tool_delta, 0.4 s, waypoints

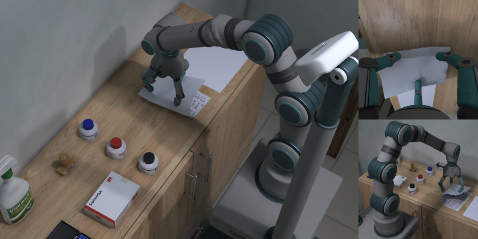R 23 1553 1317, 0 100 0, -43 0 90, 103, tips 0 -61 179, 53 30 179, -53 30 179. Camera 2431, 3 79 61, 100 -4 0

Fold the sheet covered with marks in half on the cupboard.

R491507520500500500501t500500500i500500500m499501500
